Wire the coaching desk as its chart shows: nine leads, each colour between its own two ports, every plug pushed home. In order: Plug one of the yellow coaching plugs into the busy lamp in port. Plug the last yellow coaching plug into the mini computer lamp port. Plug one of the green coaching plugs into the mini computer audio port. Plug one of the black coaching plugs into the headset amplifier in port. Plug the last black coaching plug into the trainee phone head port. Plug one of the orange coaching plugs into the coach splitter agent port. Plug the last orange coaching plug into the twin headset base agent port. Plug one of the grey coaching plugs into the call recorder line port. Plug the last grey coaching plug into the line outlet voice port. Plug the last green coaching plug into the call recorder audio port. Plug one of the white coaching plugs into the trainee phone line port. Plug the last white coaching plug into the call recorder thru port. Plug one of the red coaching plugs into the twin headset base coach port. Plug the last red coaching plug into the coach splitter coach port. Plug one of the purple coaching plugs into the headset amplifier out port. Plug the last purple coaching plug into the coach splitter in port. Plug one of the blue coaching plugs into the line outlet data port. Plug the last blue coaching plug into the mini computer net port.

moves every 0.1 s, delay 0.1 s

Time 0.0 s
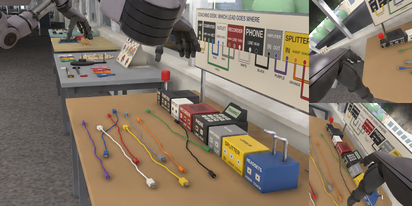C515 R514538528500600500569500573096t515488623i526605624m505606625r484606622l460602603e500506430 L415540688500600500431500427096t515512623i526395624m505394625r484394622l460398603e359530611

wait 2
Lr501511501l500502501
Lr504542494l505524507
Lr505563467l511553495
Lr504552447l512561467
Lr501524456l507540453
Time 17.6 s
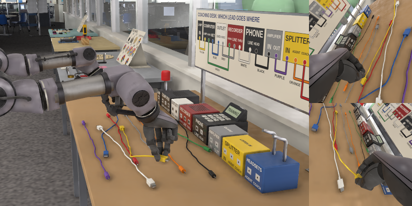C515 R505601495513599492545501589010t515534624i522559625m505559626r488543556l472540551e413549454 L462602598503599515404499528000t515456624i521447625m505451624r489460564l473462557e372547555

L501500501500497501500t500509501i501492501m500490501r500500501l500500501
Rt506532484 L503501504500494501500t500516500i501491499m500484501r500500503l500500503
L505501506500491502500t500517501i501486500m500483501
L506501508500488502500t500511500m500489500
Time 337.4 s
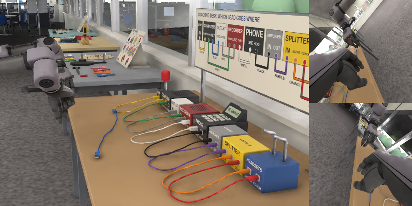C515 R419600576510599514501486599029t515525624i522569625m505569625r489540566l473538559e338550548 L407599636525596484475523594029t515475625i522431625m505431625r489460566l473462560e313552652

R513501489493516506500
R513501489493516505500
R513501489494516504500
R513501489494517504500
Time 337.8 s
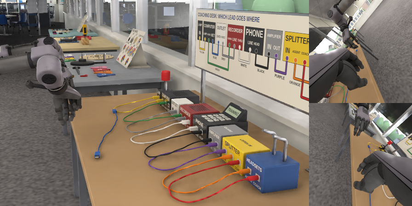C515 R425600570502600501528498596029t515525624i522569625m505569625r489540566l473538559e341549550 L407599636525596484475522594029t515475625i522431625m505431625r489460566l473462560e313552652

R513502488494517503500
R514502488495517503500
R514501488495517502500
R514501488495517501500
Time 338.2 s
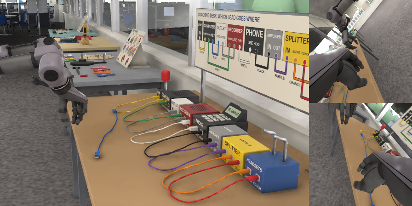C515 R430601565496600495548506587029t515525624i522569625m505569625r489540566l473538559e343549551 L406599636525596484475522594029t515475625i522431625m505431625r489460566l473462560e313552652

R513502488495517501500
R514502487495518501500
R514501487496517499500
R515501487496517498500
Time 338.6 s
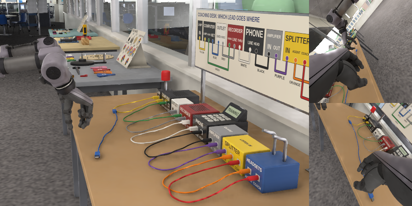C515 R436602560492599489569513571029t515525624i522569625m505569625r489540566l473538559e345548552 L407599636525596484475522594029t515475625i522431625m505431625r489460566l473462560e313552652

R515502486496518498500
R515502486496517498500
R516502485496517496500
R516502484497517495500
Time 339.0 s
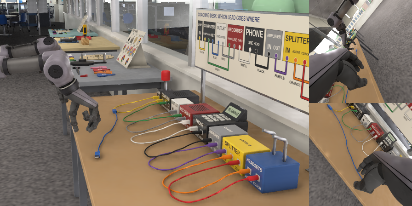C515 R442603554491599486585515550029t515525624i522569625m505569625r489540566l473538559e347547553 L407599636525596484475522594029t515475625i522431625m505431625r489460566l473462560e313552652

R516502483497517495500
R517502483497517494500
R517502484498516493500
R514502485498513493500
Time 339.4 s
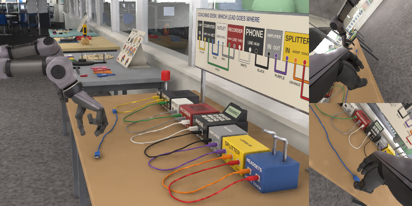C515 R450603547494599484596510526029t515525624i522569625m505569625r489540566l473538559e350546552 L407599636525596484475523594029t515475625i522431625m505431625r489460566l473462560e313552652

R511501488499509494500
R508501492499506495500
R506501495499504497500
R503501496500503498500
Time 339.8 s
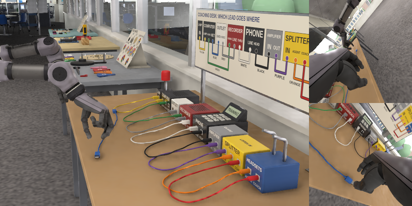C515 R455604541500599483599502511029t515525624i522569625m505569625r489540566l473538559e351546551 L407599636525596484475523594029t515475625i522431625m505431625r489460566l473462560e313552652

R502501498500502499500
R500501499
hold
hold
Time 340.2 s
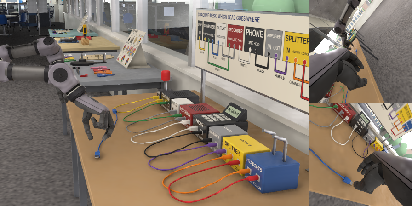C515 R456604540501599483600500508029t515525624i522569625m505569625r489540566l473538559e352545551 L407599636524596484475522594029t515475625i522431625m505431625r489460566l473462560e313552652

hold
R499504501t500504500i500496500m500497500
R499508503t500507499i500497499m500498499r500500499
R498515505500499500500t500502500i500499500m500499500r500500499
R497521506t500502500i500499500m500499500
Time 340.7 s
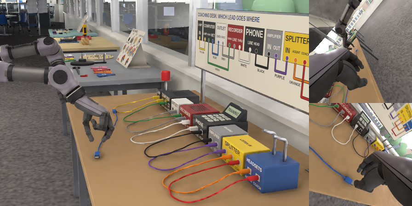C515 R456607541501599483600500508022t515529624i522566625m505566625r489540566l473538559e352545552 L407599636524596484475522594029t515475625i522431625m505431625r489460566l473462560e313552652

R497521505500499500500t501508498i500495499m500496499r500500499l500500499
R499517503t500499500i500499500m500499500r500500501l500500501
R500514501r500500501l500500501
R500513501t499495501i500502501m500501501l500500501
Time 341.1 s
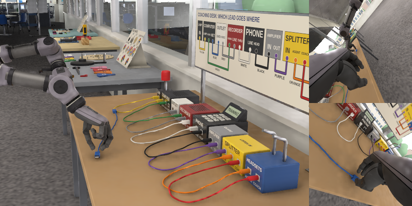C515 R455615543501598483600500509017t516532623i522564625m505564624r489540566l473538559e353545553 L407599636525596484475522594029t515475625i522431625m505431625r489460566l473462560e313552652

R499511501
R500507500
hold
R500501500
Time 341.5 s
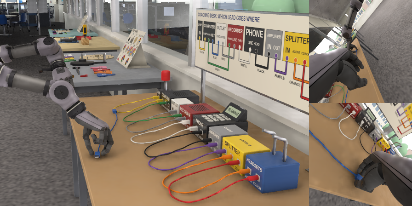C515 R455619543502599483600500510021t515528624i522565625m505565625r489540566l473538560e354544553 L407599636525596484475522594029t515475625i522431625m505431625r489460566l473462560e313552652

Rt500502500i500498500m500498500
Rt500505500i500495500m500495500
hold
Rt500504500i499494500m500495500
Rt500499500i499494500m500495500
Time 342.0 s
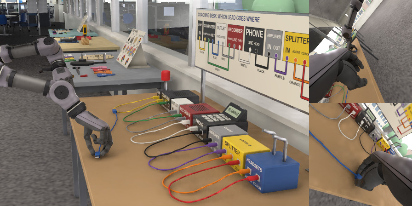C515 R455619543502599483600500509014t515532624i522562626m505561625r489540566l473538560e354544553 L407599636525596484475523594029t515475625i522431625m505431625r489460566l473462560e313552652

Rt501505499i500496499m500497499l500500499
Rt502519493i499491496m500493496r500500498l500500498
Rt504532487i499487494m500489494r500500497l500500497
Rt504533484i499484493m500487492
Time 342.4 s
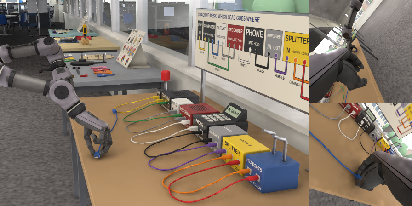C515 R455619543502599483600500509011t515533624i522560625m505559625r489540565l473538559e354544553 L407599636525596484475523594029t515475625i522431625m505431625r489460566l473462560e313552652

Rt504532485i499483493m500485492r500500497l500500498
Rt504531486r500500497l500500498
Rl500500498
Rm500485493r500500497l500500498
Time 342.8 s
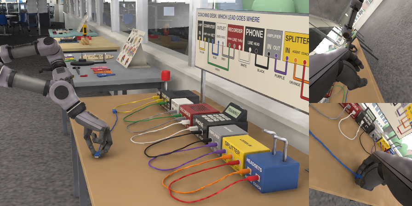C515 R455619543502599483600500509010t515535624i522560625m505559625r489540561l473538555e354544553 L407599636525596484475523594029t515475625i522431625m505431625r489460566l473462560e313552652

R500500499
R501498496r500501497l500501498
R502494491
R506492482
R509493474r500501498l500501498
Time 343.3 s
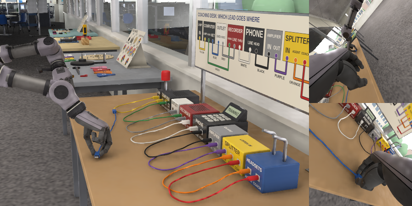C515 R455618541502599483600500509010t515535624i522560625m505559625r488541558l473538553e354544552 L406599636524596484475522594029t515475625i522431625m505431625r489460566l473462560e313552652

R510495472
R508498476t503524490i499486495m500488494l500501498
R505500484t503522491i499488495m500489495r500502499l500501499
R503500491
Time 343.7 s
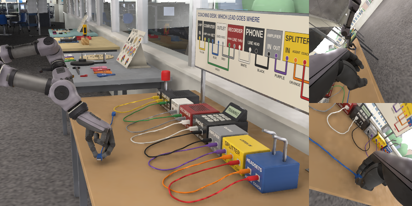C515 R459616531502599483600500510010t515534624i522560625m505559625r488542556l472539551e358542545 L407599636525596484475523594029t515475625i522431625m505431625r489460566l473462560e313552652

hold
hold
R500500500
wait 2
R501500503 B500499499
R503500508500499500500 B499497497
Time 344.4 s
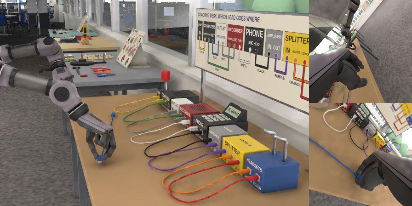C515 R460616528502599483600500510010t515534624i522560625m505559625r488543555l472540551e360542544 L407599636524596484475523594029t515475625i522431625m505431625r489460566l473462560e313552652

R505500515 B498494493
R507500520500498500500 B498491489
R508500525500497500500 B498488487
R509499528500497500500 B497487486
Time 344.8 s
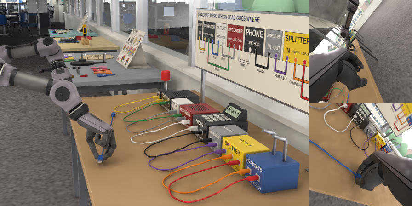C515 R460616529501599483600500509010t515534624i522560625m505559625r488543555l472540551e360540544 L407599632524596483477522595029t515475625i522431625m505431625r489460566l473462560e314552650

R509499529500497500500 B496487485
R509501530500497500500 B496487484
R509500526500497500500 B497488486
R507499522 B498490489
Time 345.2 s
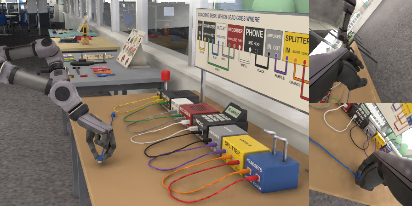C515 R459616528501598483600500510010t515534624i522560625m505559625r488543555l472540551e361537542 L407599621523596482481522596029t515475625i522431625m505431625r489460566l473462560e315552643

R505500517500499499500 B498493492
R502501510 B499496495
R501500504500499500500
hold
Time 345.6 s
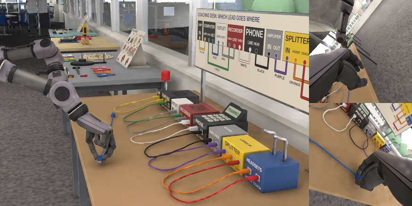C515 R459616528502598483600500509010t515534624i522560625m505559625r488543555l472540551e362535541 L407599615523596482484522596029t515475625i522431625m505431625r489460566l473462560e316552640

hold
hold
hold
hold
